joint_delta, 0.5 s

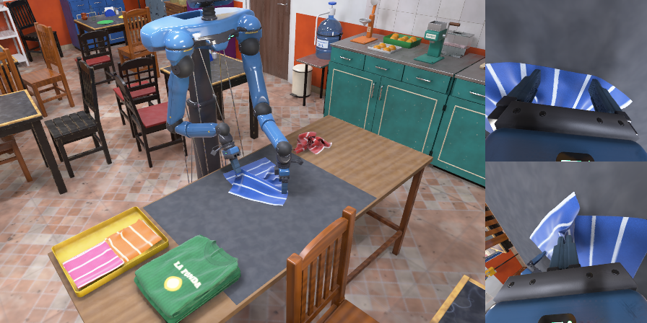R joints -19 -23 128 -12 -76 -67, 393 -155 893, 52 -4 -85, -85 6 -53, 3. L joints -24 31 56 0 -87 -104, 566 2 814, 0 0 -100, 79 -62 0, 94. Torso joints 721. Base. Camera 1600 -1104 1981, -64 52 -56, 65 76 -3

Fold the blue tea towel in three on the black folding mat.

R500499502500500500499 L501495531500475500501 B500500500
